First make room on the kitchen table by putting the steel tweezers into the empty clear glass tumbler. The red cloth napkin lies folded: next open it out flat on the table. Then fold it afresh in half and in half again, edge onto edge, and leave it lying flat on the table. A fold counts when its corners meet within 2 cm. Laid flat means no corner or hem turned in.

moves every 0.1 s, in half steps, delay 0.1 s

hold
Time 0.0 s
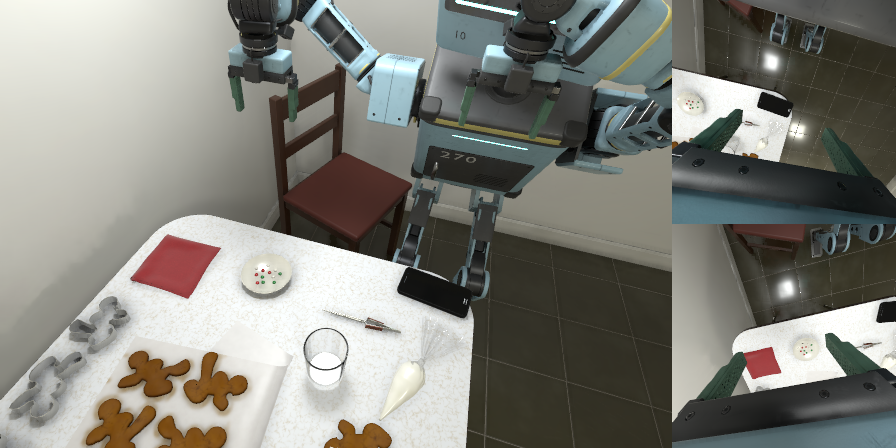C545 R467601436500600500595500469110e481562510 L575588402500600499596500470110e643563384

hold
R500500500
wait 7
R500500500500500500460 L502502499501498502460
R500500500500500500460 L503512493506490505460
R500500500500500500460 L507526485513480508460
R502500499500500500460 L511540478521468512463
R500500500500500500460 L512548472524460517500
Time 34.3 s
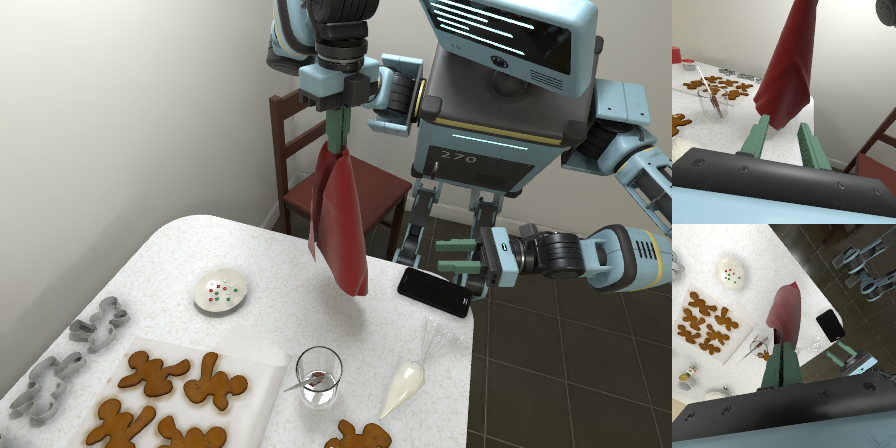C545 R503584380501600491576505565002e482570446 L553637372402514511512502599041e685628369

hold
hold
hold
hold
hold
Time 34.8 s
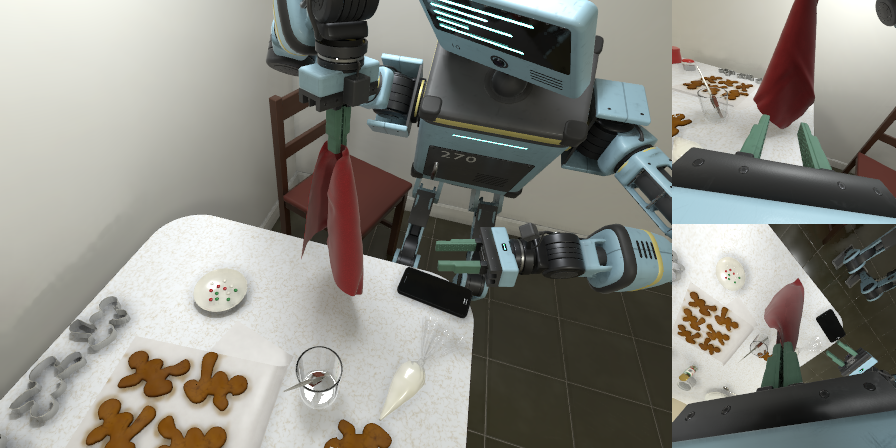C545 R503584380501600491576505565002e482570446 L553637372402514511512502599041e685628369

hold
hold
hold
hold
hold
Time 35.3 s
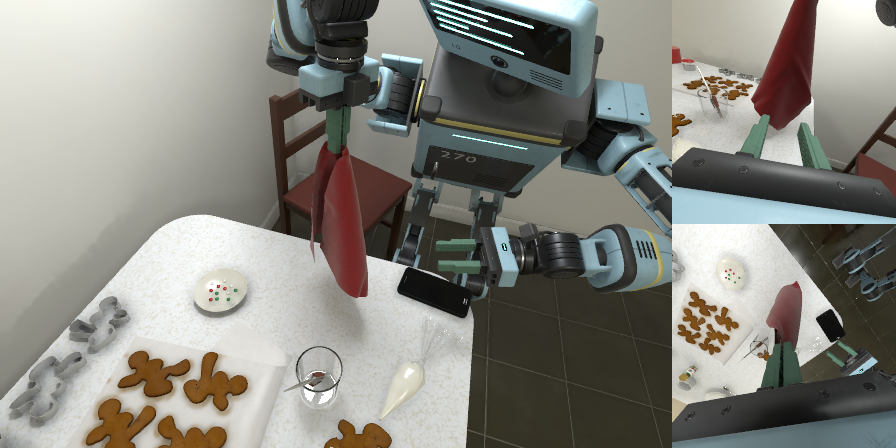C545 R503584380501600491576505565002e482570446 L553637372402514511512502599041e685628369

hold
hold
hold
hold
hold
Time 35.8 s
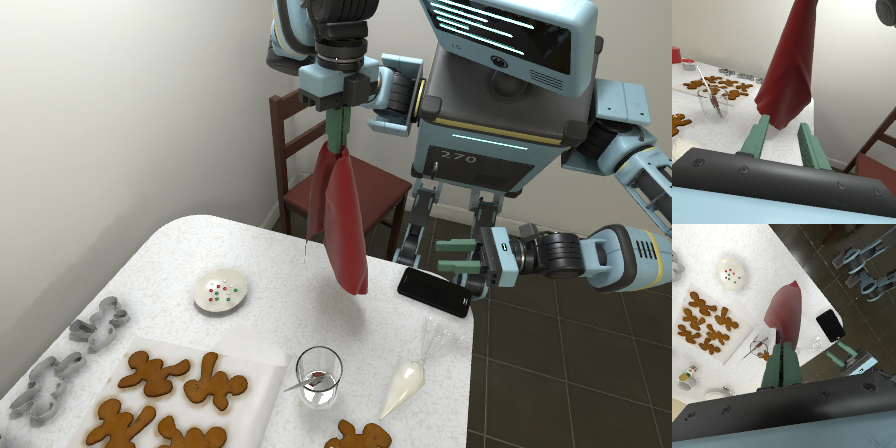C545 R503584380501600491576505565002e482570446 L553637372402514511512502599041e685628369

hold
hold
hold
hold
hold
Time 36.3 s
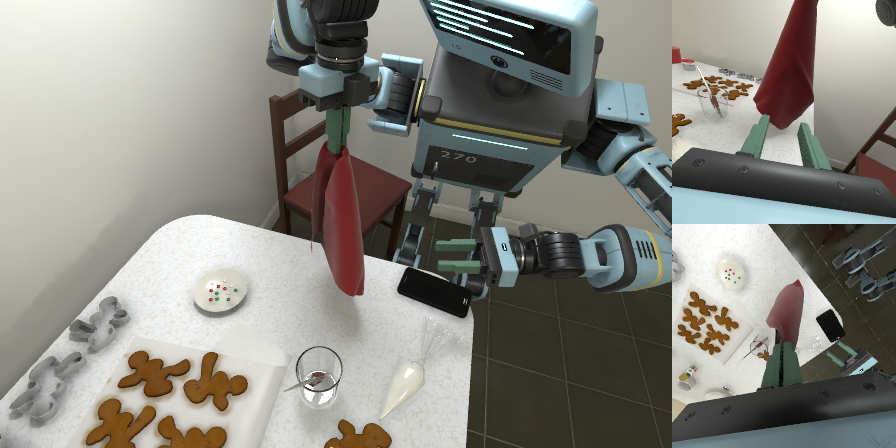C545 R503584380501600491576505565002e482570446 L553637372402514511512502599041e685628369

hold
hold
hold
hold
hold
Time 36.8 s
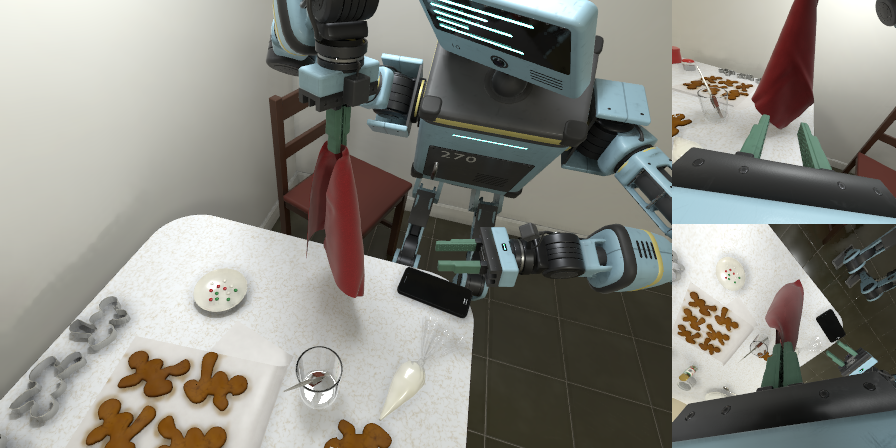C545 R503584380501600491576505565002e482570446 L553637372402514511512502599041e685628369

hold
hold
hold
hold
hold
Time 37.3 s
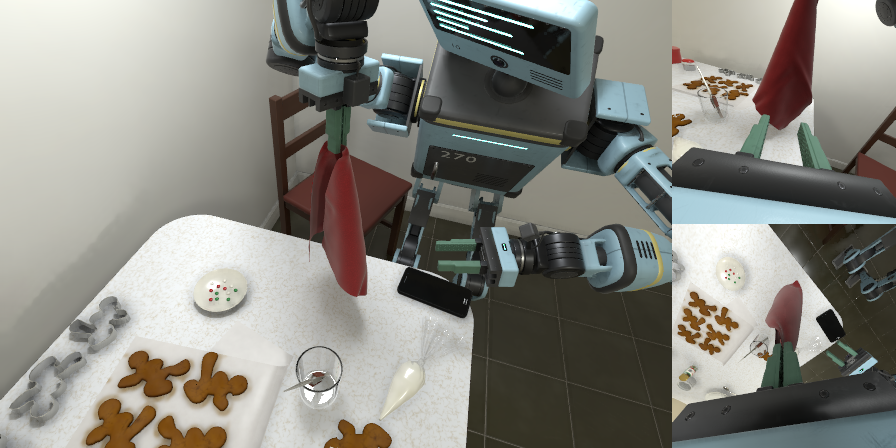C545 R503584380501600491576505565002e482570446 L553637372402514511512502599041e685628369

hold
hold
hold
hold
R498498499500492500500 L498502499
R498498499500482503500 L498502496
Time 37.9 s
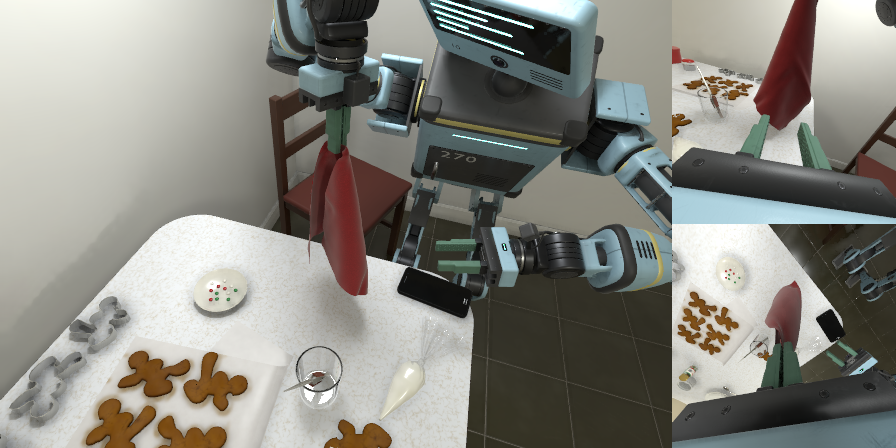C545 R503584380501600491574505567002e482570446 L553637372402515511512502599041e685628369

R500500500500478503500 L497500495
R500502500500474503500e500498503 L497500492502502501500
R499500502500468503500 L497502492
R499500502499464504500 L495502490
R497500500499458504500e497500503 L494498489
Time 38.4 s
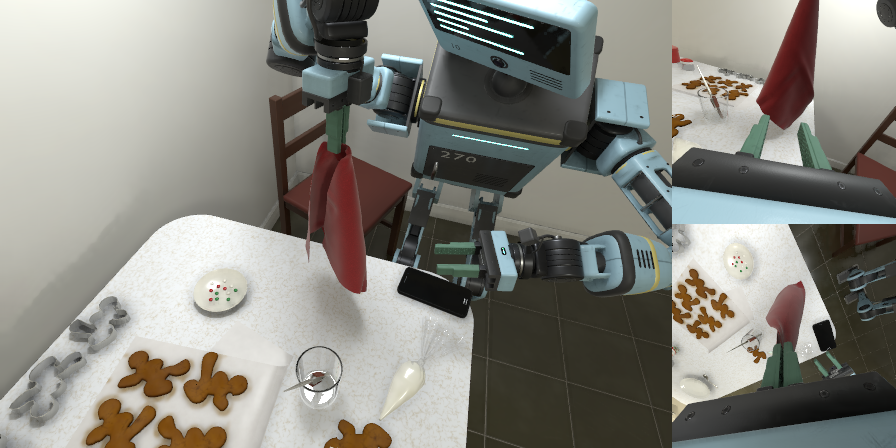C545 R503584380500600491553507584002e482571446 L552637370402514512513501599041e683633370

R497500500499452504500 L494502489500502500500
R499498502499448504500e499498504 L495502488
R499500502500446506500 L493502486502502501500
R499498502500446506500 L493500486502502501500
R498500499500446506500e500500500 L493500486
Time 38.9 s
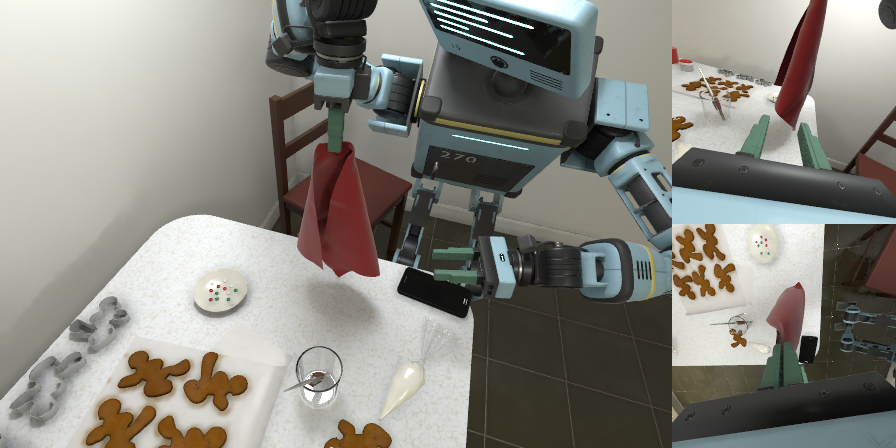C545 R502584380500600490507509599002e481571447 L551638367402513514514501599041e680638371

R498500499499450504500 L492500488500502500500
R499500502499456504500 L494502489
R499500502499460504500e497500503 L495502490502502501500
R498500499500466503500 L495500490
R500500500500474503500 L497500495
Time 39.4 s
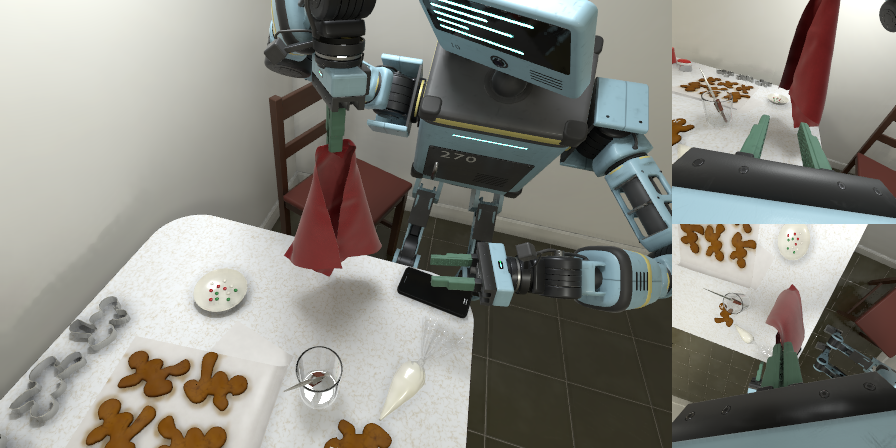C545 R502584380500599490467510594002e481571447 L549638364402513516516500599041e678641371

R499500502500480503500 L497502495
R499500502499484502500 L498502496
R498500499500486500500e500498503 L498500496
hold
hold
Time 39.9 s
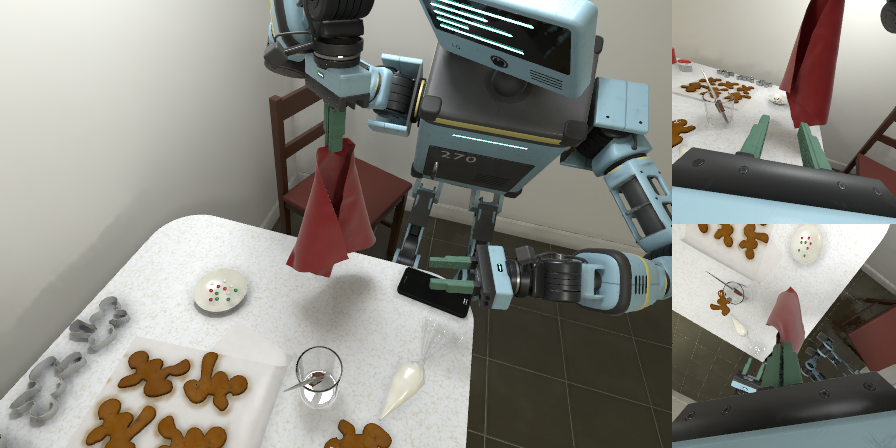C545 R502584380501599490454510588002e481571447 L548638363402513516516500599041e677642371

R502500501
hold
hold
R500500500500498500500
hold
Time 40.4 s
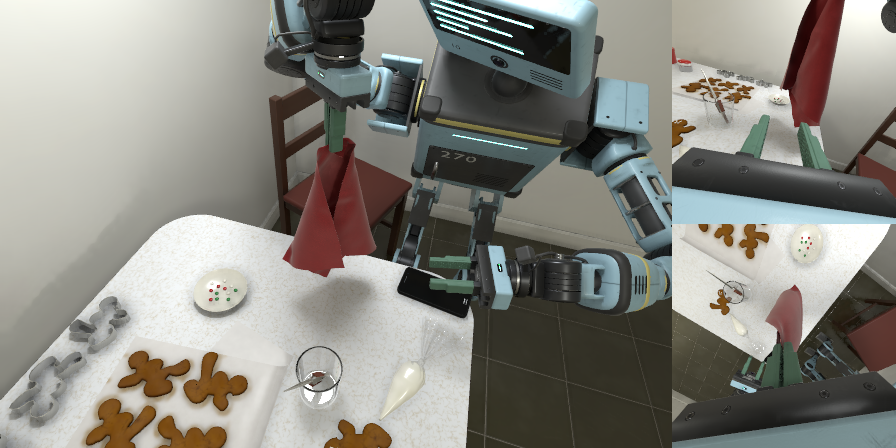C545 R502584380501599489453510588002e481571447 L548638363402513515516500599041e677641371

hold
hold
hold
hold
hold
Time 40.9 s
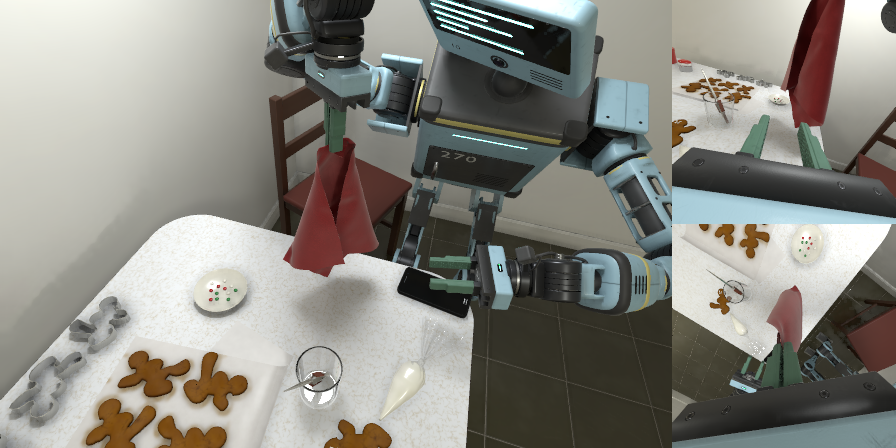C545 R502584380501599489453510588002e481571447 L548638363402513515516500599041e677641371

hold
hold
hold
hold
hold
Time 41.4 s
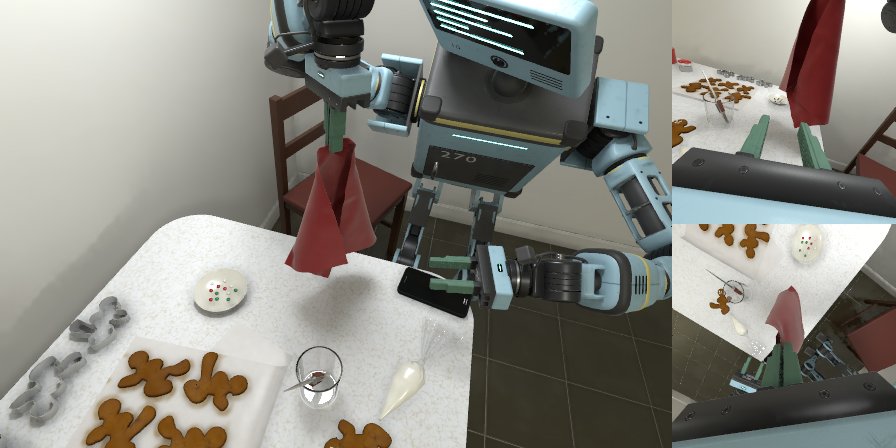C545 R502584380501599490453510588002e481571447 L548638363402513515516500599041e677641371

hold
hold
hold
hold
hold
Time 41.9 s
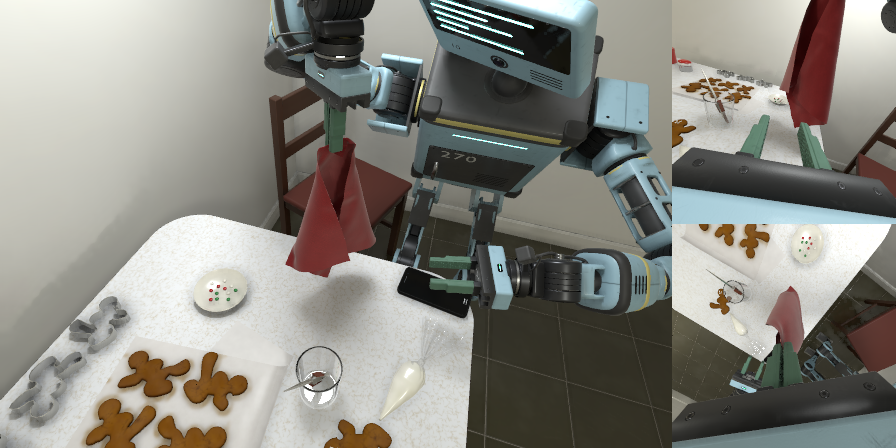C545 R502584380501599490453510588002e481571447 L548638363402513515516500599041e677641371

hold
hold
hold
hold
hold
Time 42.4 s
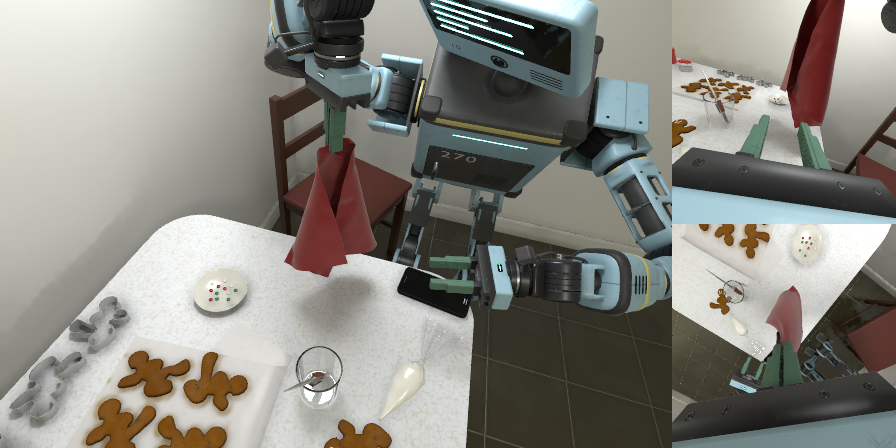C545 R502584380501599490453510588002e481571447 L548638363402513515516500599041e677641371

hold
hold
hold
hold
hold
L476498503500494503490
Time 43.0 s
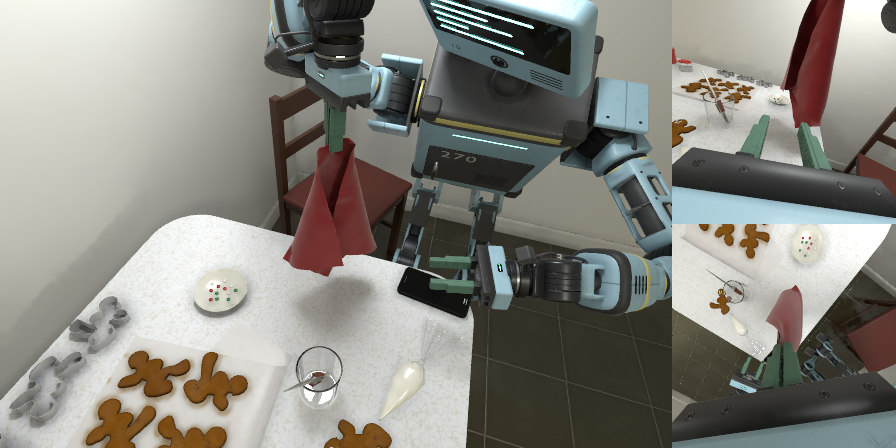C545 R502584380501599490453510588002e481571447 L548638363402513515516500599041e677641371

L454498508500490506500
L450496509501488508500
L461498506502488507500
L464496508500490506500
L462494510499492507500
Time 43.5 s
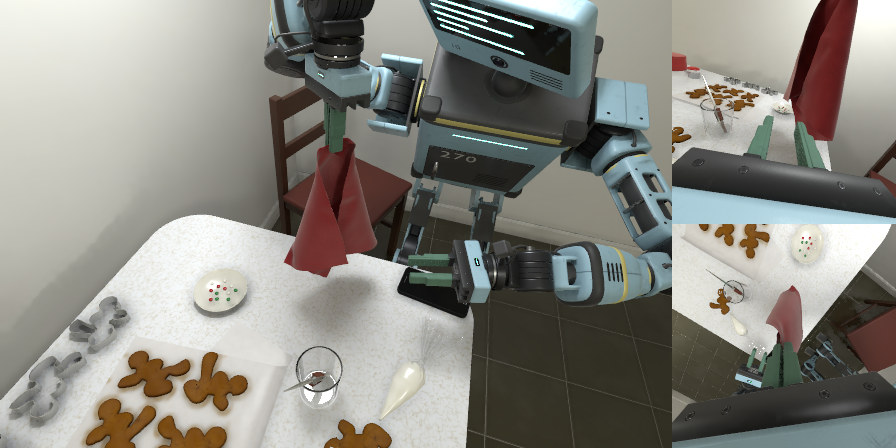C545 R502584380500599490453509588002e481571447 L537638365400507506506500600031e669633367

L452492509499490510500e445392481
L437494506501484511500e418398491
L429496502501482508500
L434498504500486506500
L442496503499492504500
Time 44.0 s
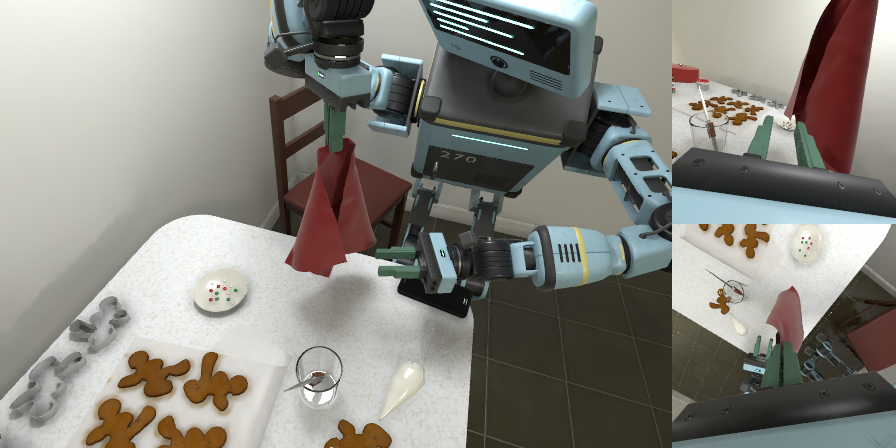C545 R502584380501599490453510588002e481571447 L521636367400498494494500600031e650614366

L449498501500496503500
L450498499
L452498498
L452500498
L457500498e459504514
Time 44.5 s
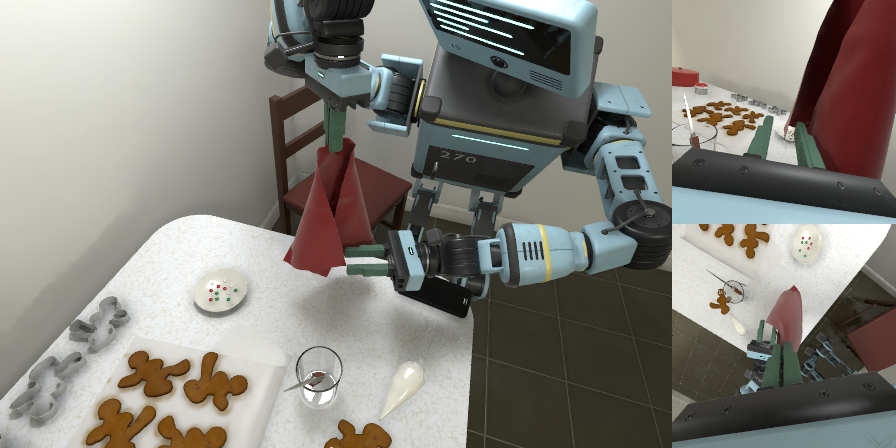C545 R502584380501599489453510588002e481571447 L507636366400497493493500600031e636617369

L470500498e470500511
L486498498e488500505
R500500500 Le499500502
hold
hold
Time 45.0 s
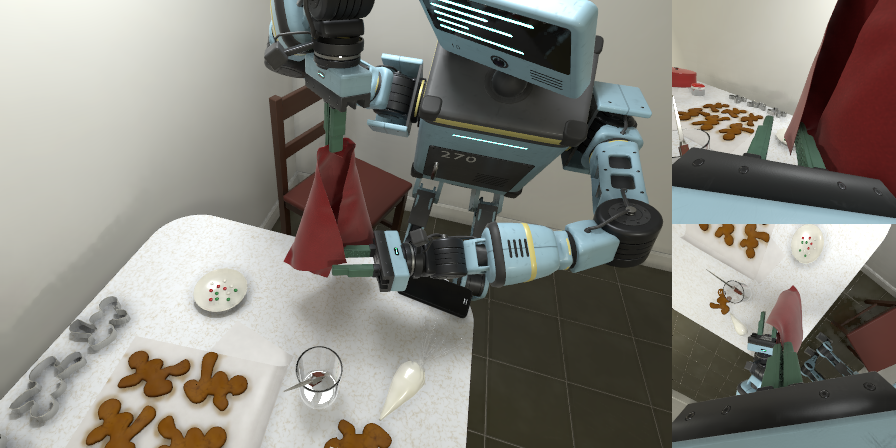C545 R502584380501599489453510588002e481571447 L503636366400497493493500600031e632617370

hold
hold
hold
L500500500500500500470
hold
hold
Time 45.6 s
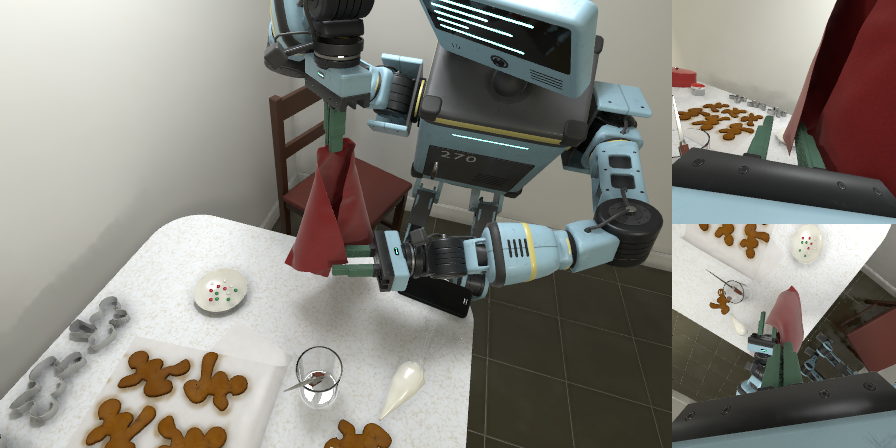C545 R502584380501599490453510588002e481571447 L503636366400497493493500600019e632617370

hold
hold
hold
hold
hold
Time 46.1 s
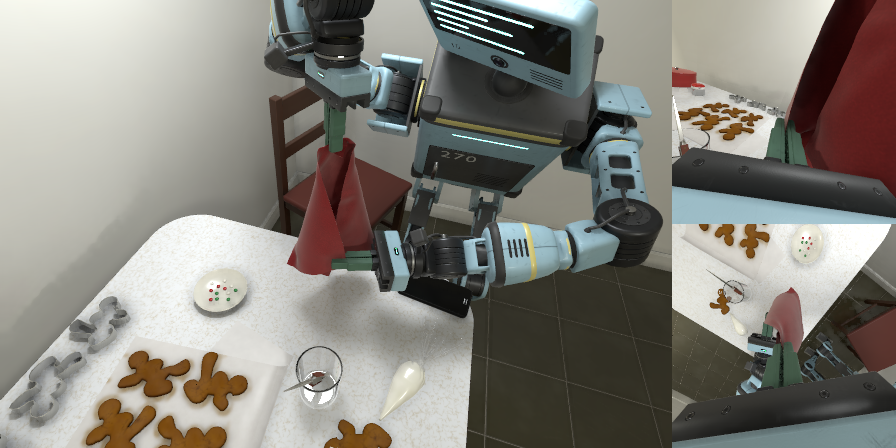C545 R502584380501599490453510588002e481571447 L503636366400497493493500600002e632617370

hold
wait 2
R495500503497496500500 L511490502500502494500
R489502509494490500500 L520480504501504490500
R485502514494484500500 L529470506499504486500
R481502516493480499500 L538466509500506482500
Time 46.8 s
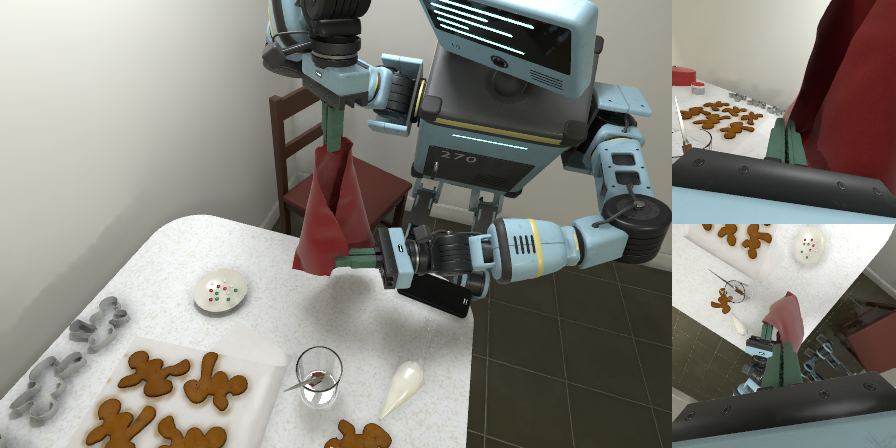C545 R500584382501599487449512585002e478573450 L506633366400502494494500600002e636608369

R479502519490476499500 L547458509500508476500
R476504522489472501500 L553454512499510473500
R474506528489470501500 L556448514499512470500
R474510530489466501500 L558448518499514470500
R476516534492462501500e472526545 L559450527498516469500
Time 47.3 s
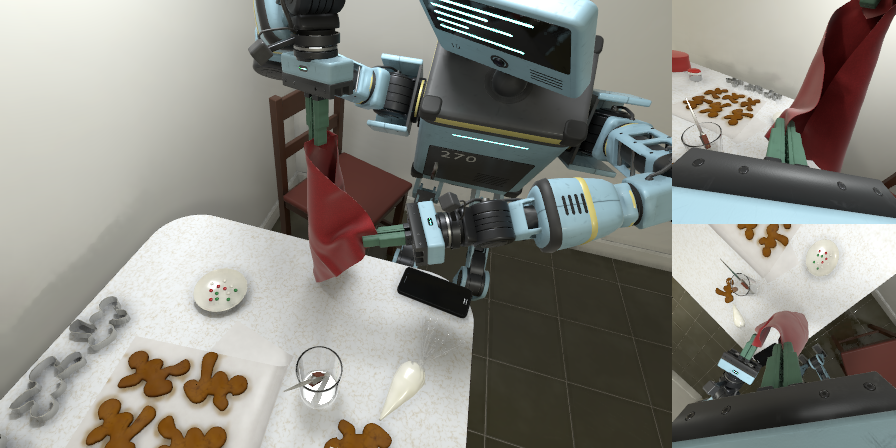C545 R494585388505597478429519568002e470579459 L520621369403526502503501600002e649584371

R480522538493460502500e472530547 L558452537496518468500
R484530547496458502500e472536547 L555454547496522468500
R487538552497456503500e474538549 L550460556495524469500
R490544557500454506500e477538551 L543468563494524471500
R493546563502454507500 L538476569494524471500e504472517
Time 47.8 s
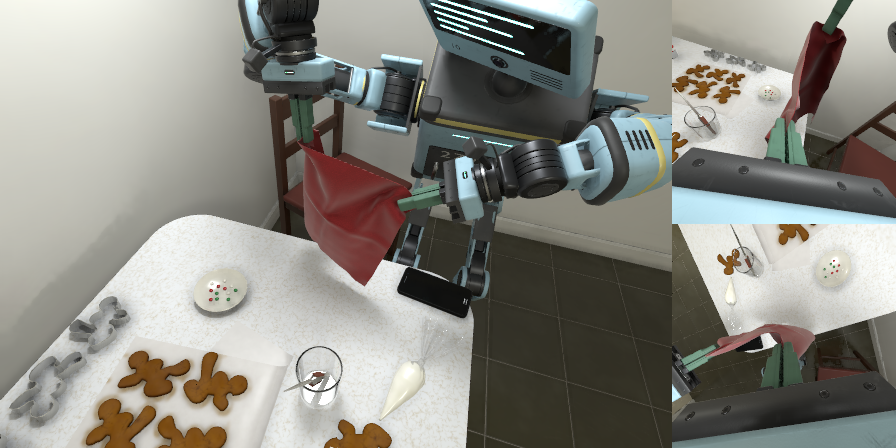C545 R489594400512596476408520534002e463588472 L535609381417553517521501598002e657570377

R499548568503458505500 L531488574494522474500e496488507
R501546569505462507500 L527496573494520476500e487498502
R504542566505466507500 L519504567493518481500e483506498
R504536559506472505500 L514506560493516484500e478512495
R504530551505478504500e495528530 L509506550495512488500e478512495
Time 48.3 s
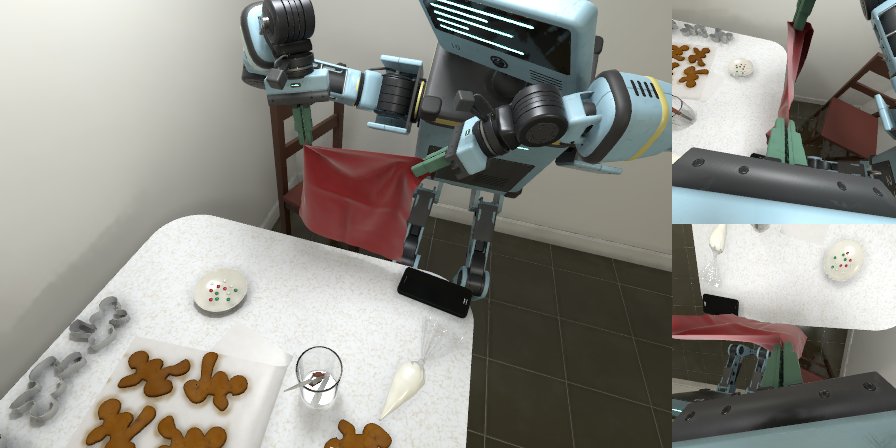C545 R489606418513598483401513499002e459598486 L542607400434571527539501592002e654569378

R502524541505484504500 L509506539496510489500e481512494
R501518530503488503500 L506506529497508492500e485512495
R501512520503492503500 L506504521500506494500e490508497
R499506510502496501500 L504500511500502497500e496504499
hold
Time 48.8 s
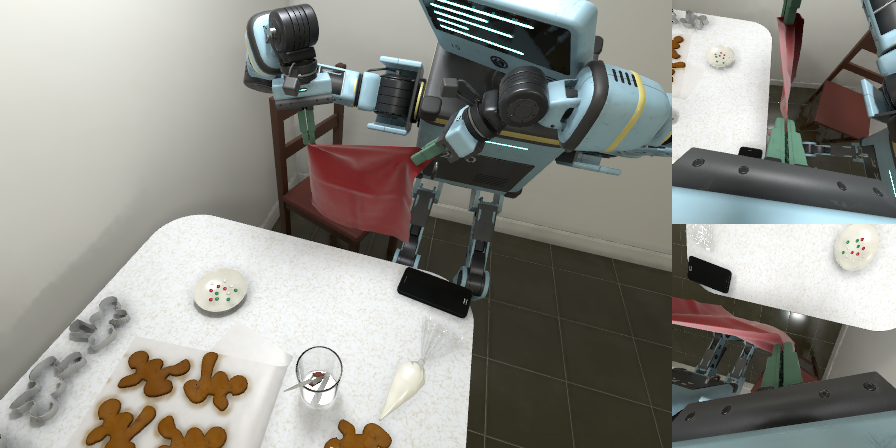C545 R490611426512598487401510486002e459602491 L543609409443576530546500589002e651571377

hold
hold
L501500498
hold
hold
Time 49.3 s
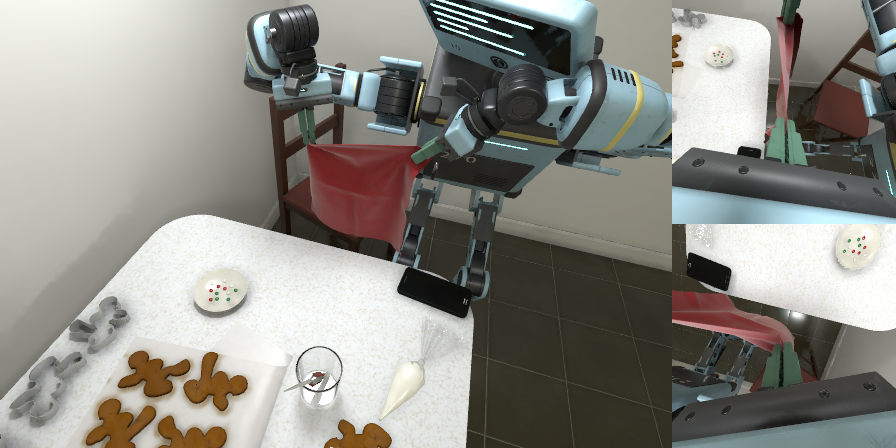C545 R490611427512598487402511486002e459602491 L543609409443577529545500589002e650571377

hold
hold
hold
hold
hold
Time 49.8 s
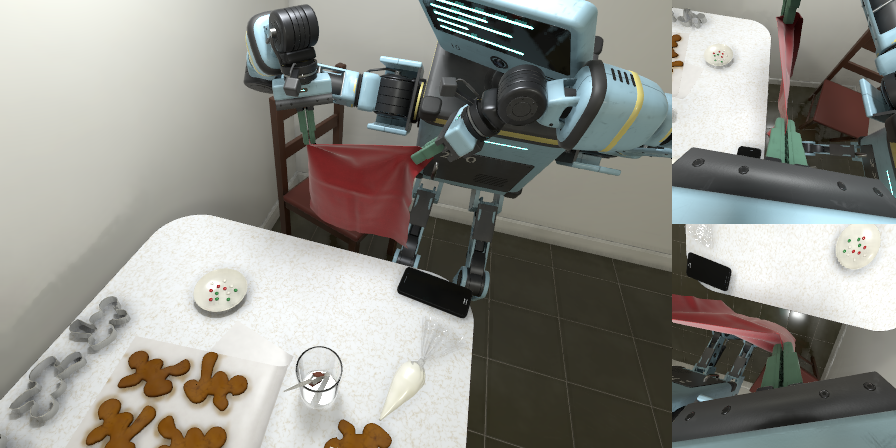C545 R490611427512598487402511486002e459602491 L543609409443577529545500589002e650571377

hold
hold
hold
hold
hold
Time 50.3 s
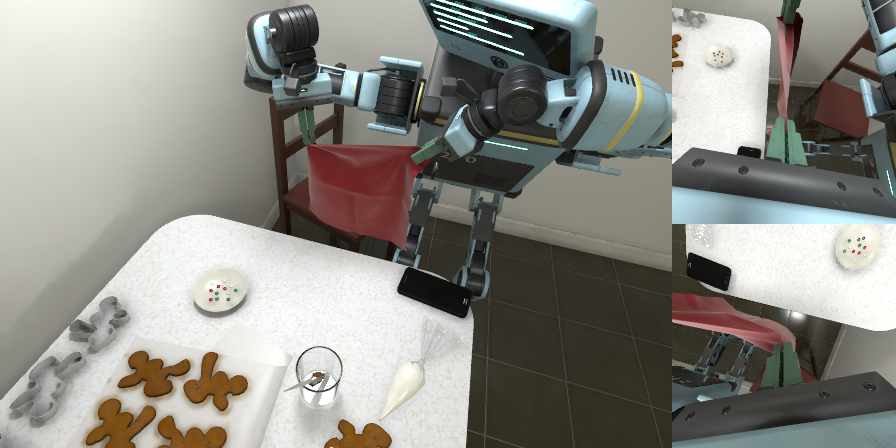C545 R490611427512598487402511486002e459602491 L543609409443577529545500589002e650571377

hold
hold
hold
hold
hold
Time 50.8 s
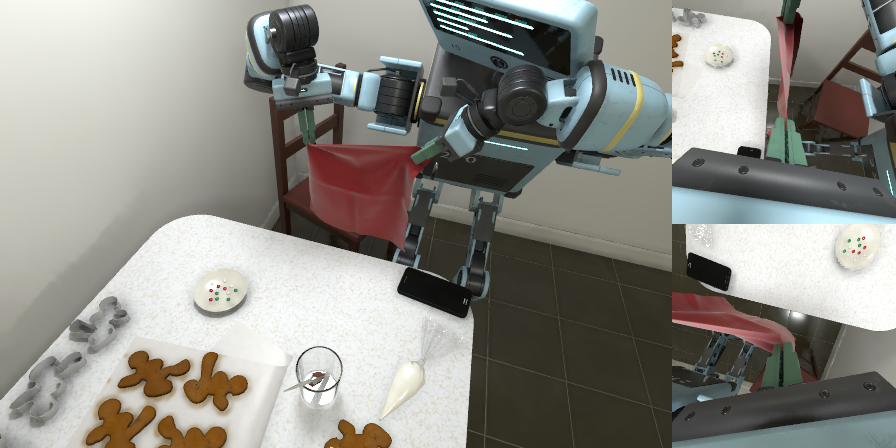C545 R490611427512598487402511486002e459602491 L543609409443577529545500589002e650571377

hold
hold
hold
hold
hold
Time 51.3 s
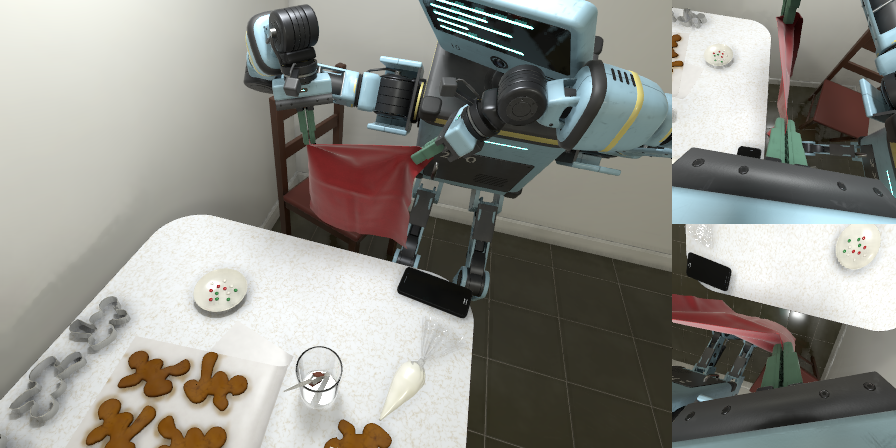C545 R490611427512598487402511486002e459602491 L543609409443577529545500589002e650571377

hold
hold
hold
hold
hold
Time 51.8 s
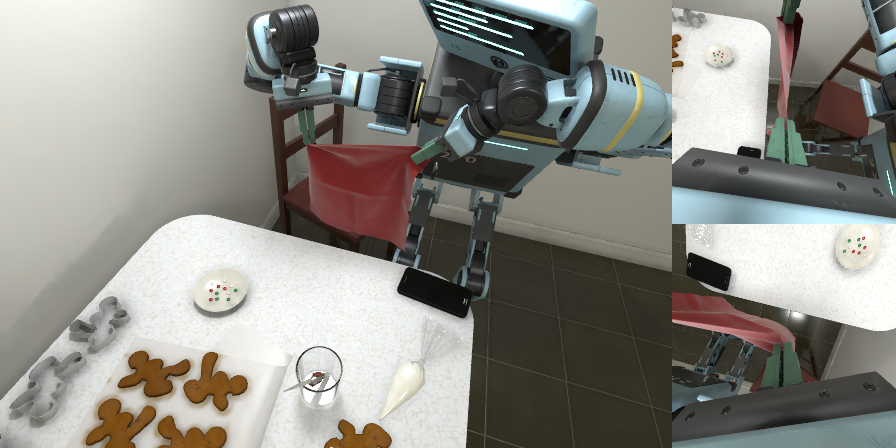C545 R490611427512598487402511486002e459602491 L543609409443577529545500589002e650571377

hold
R499516502502500501500 L500516500e498512493
R502534504503500503500 L502534501500500497500e493526486
R502552504505502504500 L502554504498498496500e492524488
R502566504505502504500 L500568503497498495500
R502574504505500504500 L499578502497498495500
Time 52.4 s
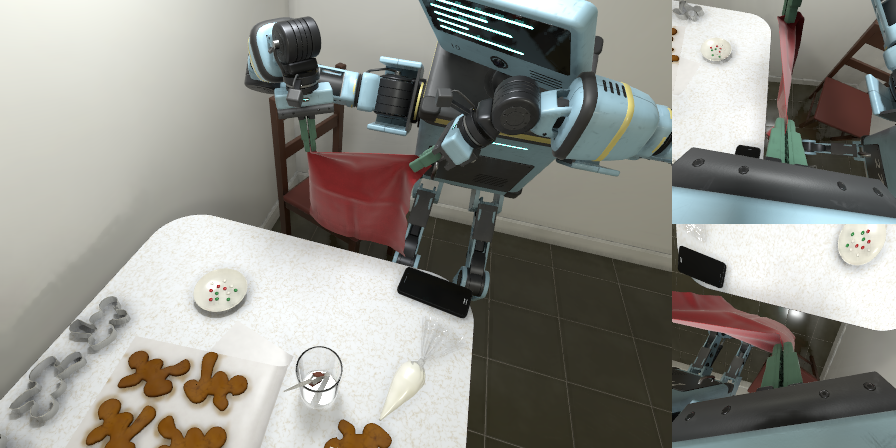C545 R490620427510599489401509486002e459605495 L543617409444578528545500589002e649576375

R502578501503500505500 L497582497497496495500
R499580489505502507500 L495582488497496495500
R494578479506502505500 L493580478498496496500
R491572468505502504500 L489576464498494496500e484528491
R488568458503504505500 L485570453498494496500e487530491
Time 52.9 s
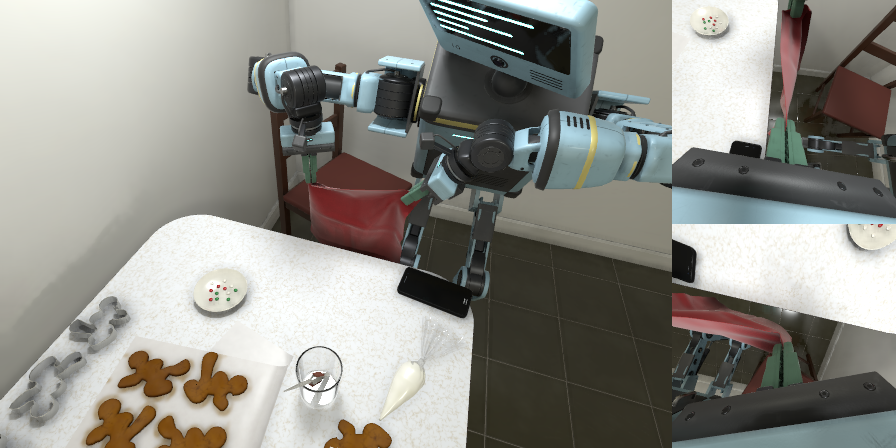C545 R489641425505600494401505488002e458609495 L542639406447581525542500591002e644583373

R485562450503504505500 L483562446498494499500e488536490
R483556443502504504500 L481558442498492499500e491538489
R481550439502506504500 L480552435500492500500e489538491
R478546436502508504500e500498445 L478546434500492500500e489544491
R478540431500508503500 L479540429500492503500e492544491
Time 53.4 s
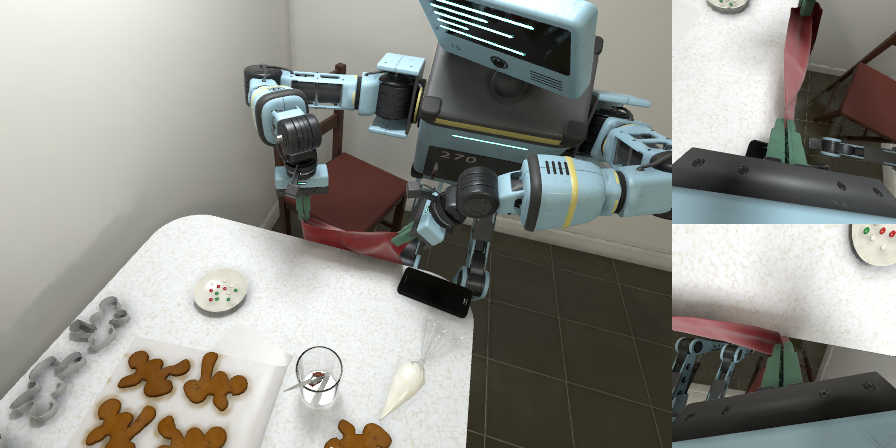C545 R485657410501600497400501493002e458610481 L537655391447582521536500593002e641594370

R478534428500510503500 L478536428500492506500
R476532427500510503500 L476532427500492506500
R475528425499510502500 L475530425502492504500
R475526425499510502500 L476528424502492504500
R475526425499510502500 L477528422500492506500
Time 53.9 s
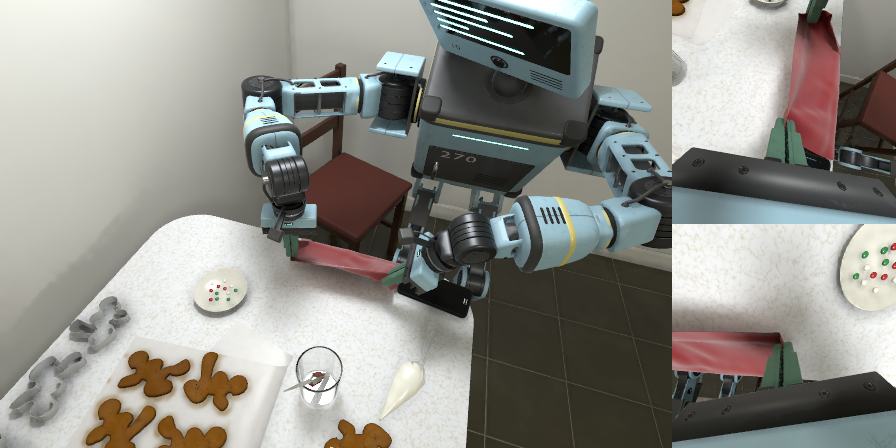C545 R479666390500600498400500502002e461612464 L531665371443580518529499596002e637607369

R476524424499510502500 L477524422500492506500
R477522425499510502500 L476524424500492506500
R476522427499510502500e528502434 L474522423500492506500
R475520428499510502500 L476522424500492506500
R476516432497510500500 L479520429500492506500
